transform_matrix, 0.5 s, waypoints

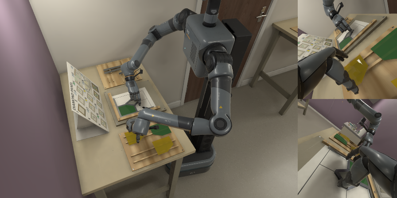R 446 0 35, -2 25 -97, -8 96 25, 49, tips 18 2 124, 28 90 125, 6 44 75, -13 40 66. L 494 259 49, 11 0 -99, -21 98 -2, 96, tips 17 9 123, 29 -103 124, 6 -104 124, -13 -40 66. Base. Camera 538 942 1061, -12 -67 -73, -98 18 0
right matrix: -0.996 -0.082 -0.024 0.446 -0.085 0.964 0.252 0.000 0.002 0.253 -0.967 0.035; gripper: 0.049; thumb: 0.018 0.002 0.124; index: 0.028 0.090 0.125; middle: 0.006 0.044 0.075; ring: -0.013 0.040 0.066
left matrix: -0.973 -0.205 0.107 0.494 -0.206 0.978 -0.001 0.259 -0.105 -0.023 -0.994 0.049; gripper: 0.096; thumb: 0.017 0.009 0.123; index: 0.029 -0.103 0.124; middle: 0.006 -0.104 0.124; ring: -0.013 -0.040 0.066
base: 0.000 0.000 0.000

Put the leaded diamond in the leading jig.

right matrix: -0.996 -0.082 -0.023 0.464 -0.085 0.963 0.257 -0.001 0.001 0.258 -0.966 0.033; gripper: 0.047; thumb: 0.016 0.003 0.124; index: 0.027 0.090 0.125; middle: 0.006 0.044 0.074; ring: -0.013 0.040 0.065
left matrix: -0.973 -0.205 0.106 0.495 -0.206 0.978 -0.001 0.259 -0.104 -0.023 -0.994 0.048; thumb: 0.016 0.011 0.122; index: 0.028 -0.103 0.124
base: 0.000 0.000 0.001
